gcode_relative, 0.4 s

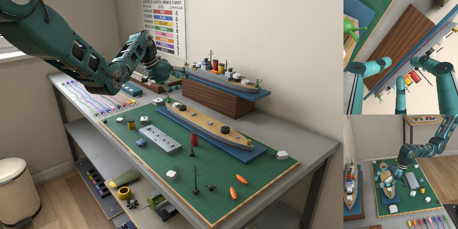R 648 287 135, 85 1 -53, 52 20 83, 40, tips 0 -29 153, 25 14 152, -25 14 152. Base. Camera 57 -527 491, 49 74 -46, 82 -57 -5

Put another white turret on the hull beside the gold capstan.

G91 G1 X-58.1 Y-12.6 Z-11.9 A25.4 B8.0 C-36.0 S40.4
